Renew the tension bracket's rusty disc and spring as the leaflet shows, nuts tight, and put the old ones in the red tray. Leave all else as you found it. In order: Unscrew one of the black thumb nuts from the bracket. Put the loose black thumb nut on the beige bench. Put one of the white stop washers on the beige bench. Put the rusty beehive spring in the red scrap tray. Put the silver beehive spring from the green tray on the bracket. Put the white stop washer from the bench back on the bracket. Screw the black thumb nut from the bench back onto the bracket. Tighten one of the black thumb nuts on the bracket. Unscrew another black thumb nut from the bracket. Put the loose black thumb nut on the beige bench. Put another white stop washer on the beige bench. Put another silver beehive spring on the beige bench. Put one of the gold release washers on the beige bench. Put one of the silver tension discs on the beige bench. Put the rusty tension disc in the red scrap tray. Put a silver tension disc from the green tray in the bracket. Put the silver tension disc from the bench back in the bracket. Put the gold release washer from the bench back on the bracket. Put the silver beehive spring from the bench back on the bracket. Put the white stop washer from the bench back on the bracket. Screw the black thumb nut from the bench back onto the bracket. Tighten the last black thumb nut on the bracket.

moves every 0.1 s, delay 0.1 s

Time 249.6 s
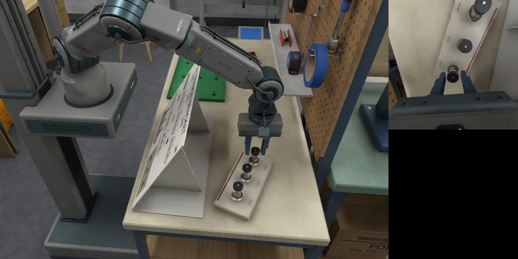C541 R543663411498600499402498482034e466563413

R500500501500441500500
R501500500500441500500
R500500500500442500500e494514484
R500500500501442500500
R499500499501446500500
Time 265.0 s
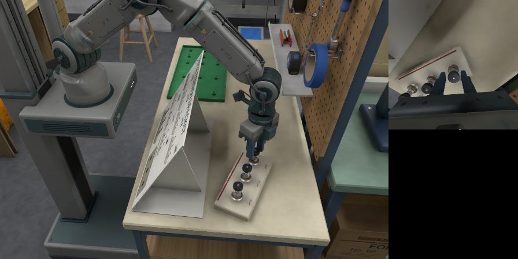C541 R544664411501600502567498574034e475555433

R499501500500441500500
R500501500500442500500
R500500500500442500500
R500499500500442500500
R500500500500441500500
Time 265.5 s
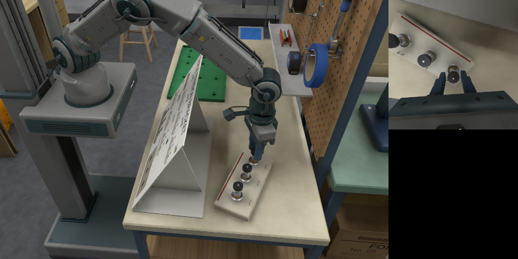C541 R544664411499600502470498595034e472557425

R500501500500442500500e492509481
R500500500500442500500
R500500500500442500500
R500500500500441500500
R500500500500441500500
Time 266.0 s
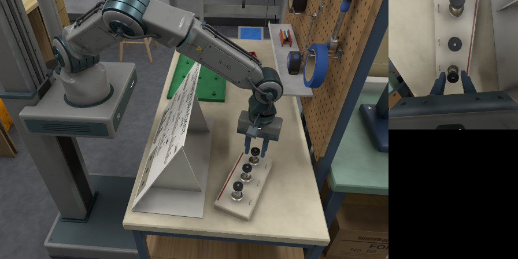C541 R543664411498600500402498522034e468561416

R500500500500442500500e493512484
R500500501500442500500
R500500500500442500500
R500500500500442500500
R500500500500446500500
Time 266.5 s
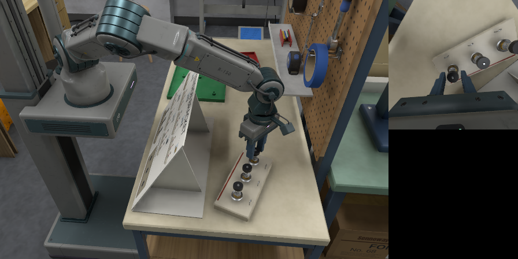C541 R543664410499600498432498427034e465567408

R500501500501453500500e495514487
R500500500501471500500
R500500500500489500500
R500499501
R500500501
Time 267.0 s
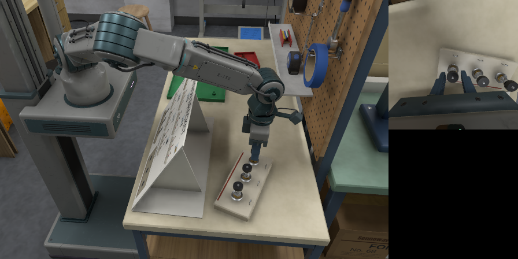C541 R544664410500600498481498402034e463572404

R500500499500500500475
hold
hold
R500500500
R500500500500503500500
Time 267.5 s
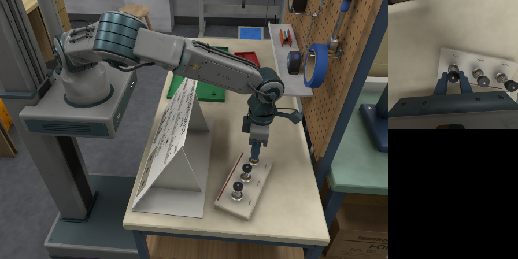C541 R544664410500600498481498402024e463572404

R500500500500517500500
R500500500500533500500
R500500500500547500500
R500500500500554500500
R500500499500557500500e504489512
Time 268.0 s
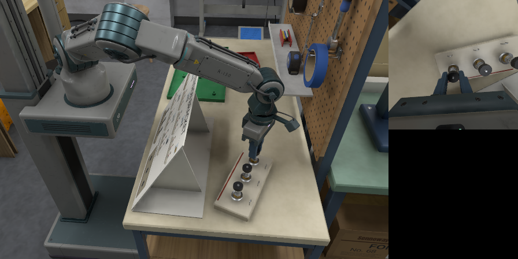C541 R543664410499600499435498424024e464569407

R500500499500558500500
R499500499500559500500
R499500499500559500500
R499500499500559500500
R499500499500558500500e506491514
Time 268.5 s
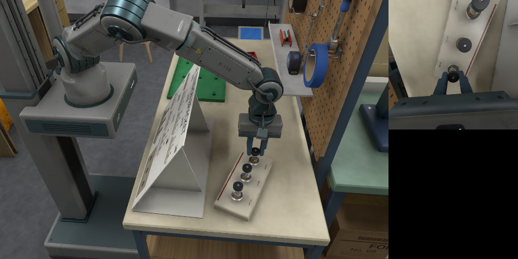C541 R544664411498600500402498517024e467563414

R499500500499558500500
R499500500499558501500
R499500500500559501500
R499500500500559501500
R499500500500559501500e507494515
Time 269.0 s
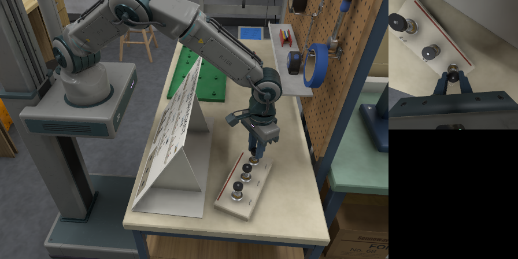C541 R544664411500600502466498594024e471558423

R499500500500558501500
R499500500500558501500
R498500500500558500500
R498500500500559500500
R499500500500559500500
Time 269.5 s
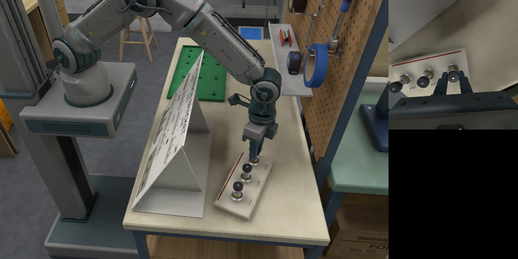C541 R545664411501600501564498577024e475555431

R499500500501558500500
R499500500501558500500
R499500500500558500500
R499500500500559500500e507500515
R499500500500559500500
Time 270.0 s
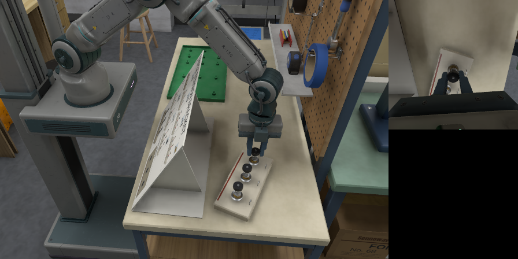C541 R544664410502600500599498483024e479554441

R499501500500558500500
R499501500500558500500
R499501500500559500500
R499501500500559500500
R500501500500558500500
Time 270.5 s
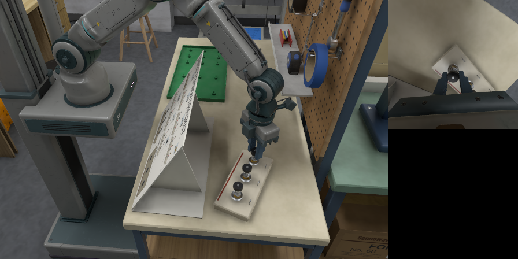C541 R544664410501600499535498406025e483555449

R501501500500553500500
R501501500500544500500e506505511
R500501500500527501500
R500500500500512501500
hold
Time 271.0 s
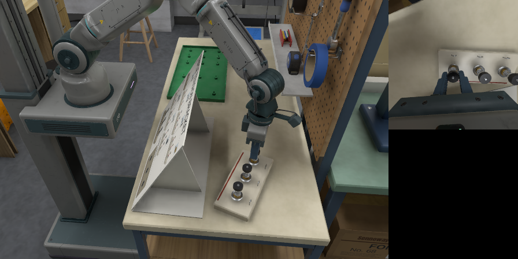C541 R543664410500600499466499406025e486557456

hold
R500500499500501500515
R500500499499501500510
hold
hold
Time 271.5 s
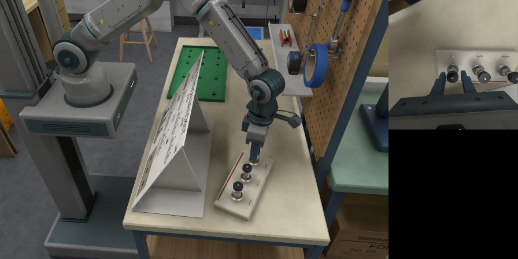C541 R544664410499600498465498406034e487557457

hold
R500495500
R500489500
R498477501
R495467502501500500525
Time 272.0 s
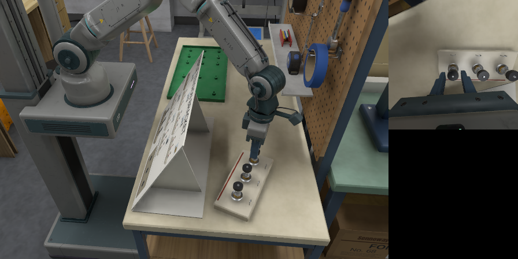C541 R543660410499600498465498407034e485555457

R491460504
R489460506500500500500
R489465507
R490473506
R492482503
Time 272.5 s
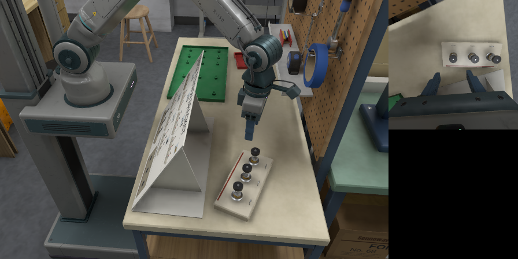C541 R539643413500600498465498407059e478546461

R495489502
R497495501
hold
hold
hold
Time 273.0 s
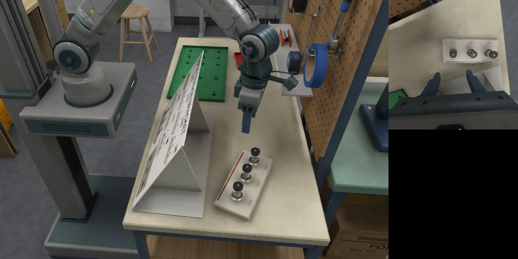C541 R537639413499600498465498407059e474542462

hold
hold
hold
hold
hold
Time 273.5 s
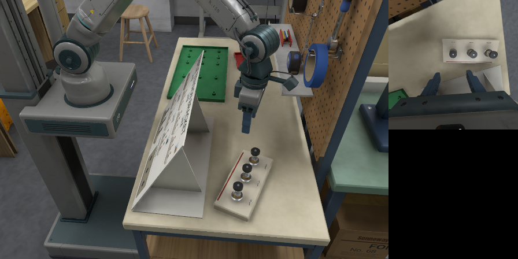C541 R537639413499600498465498407059e474542462

done
